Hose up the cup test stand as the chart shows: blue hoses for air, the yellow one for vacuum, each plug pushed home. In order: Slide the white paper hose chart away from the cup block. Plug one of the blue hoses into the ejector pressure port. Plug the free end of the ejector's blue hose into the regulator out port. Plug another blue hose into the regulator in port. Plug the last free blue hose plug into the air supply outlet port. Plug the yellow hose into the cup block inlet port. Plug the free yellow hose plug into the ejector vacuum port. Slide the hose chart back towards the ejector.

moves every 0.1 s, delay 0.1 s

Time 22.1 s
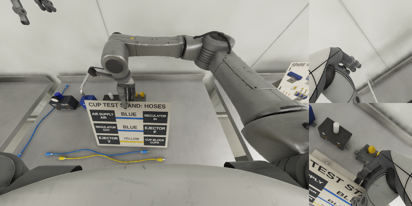C555 R465607321498586448503552586023t515529634i525567636m506569636r488569631e551552338 L405530358500600500502500400104t509510633i525388635m507387635r489387631e356534283

Rt501504501i500494500m500494500r500495500
Rt501504501i500494500m500494500r500495500
Rt501505500i500494500m500494500r500495500
Rt501507500i500495500m500494500r500495500
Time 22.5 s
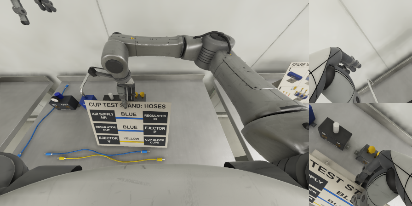C555 R465607321498586448503552586011t516533635i525560636m506561636r488563631e551552338 L405530358500600500502500400104t509510633i525388635m507387635r489387631e356534283

Rt501506500m500495500r500495500
Rt501506500r500496500
Rt500503499i499496499r500496500
Rt502521491i496486494m499493496r500495500
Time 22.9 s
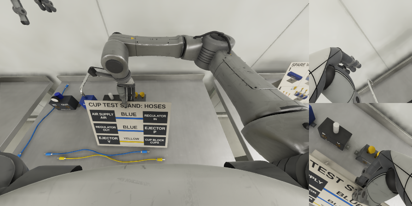C555 R465607321498586448503552586001t517539635i526556636m507556636r488557631e551552338 L405530358500600500502500400104t509510633i525388635m507387635r489387631e356534283

Rt505538480i494476489m499488493r501494497
Rt507549468i492471483m499485490r501491496
Rt507548470m499485491
R501493499498500500500t507548470r500492496
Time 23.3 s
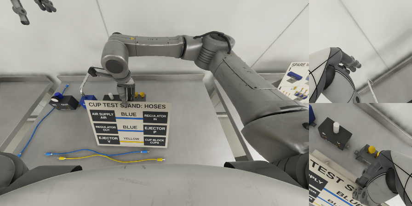C555 R465607320498586448503552586000t517541634i525554636m506555635r489555632e551552338 L405530358500600500502500400104t509510633i525388635m507387635r489387631e356534283

R501484500495500500500t507548470i492471484
R503478500493500500500t507548470r500492496
R506476500491500500500t507548470r500493497
R516479501493500501500t507548469
